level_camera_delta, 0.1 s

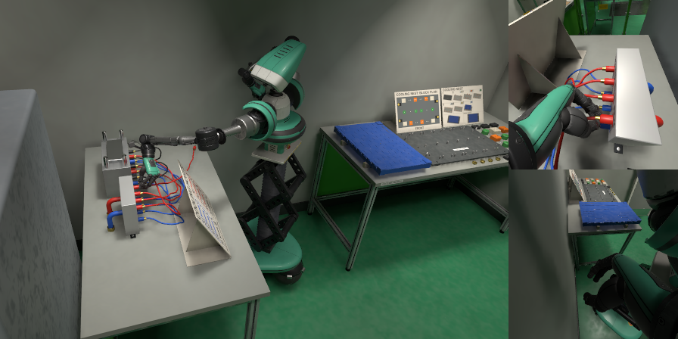R 96 953 2221, -5 87 49, 98 14 -15, 29, tips 15 25 124, 24 69 125, 6 68 125, -10 40 66, -21 39 59. L -451 1113 1444, -41 87 -26, -72 -13 68, 3, tips 11 -33 124, 25 -51 126, 7 -52 127, -10 -42 56, -22 -42 51. Base. Camera 2093, 4 56 83, 100 -8 0

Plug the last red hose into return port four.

R498500499500500500499t500500500i500501500m500500500r500500500l500500500 L493500497500500501497t505484495i497509497m498511495r500500500l500500500 B500500500
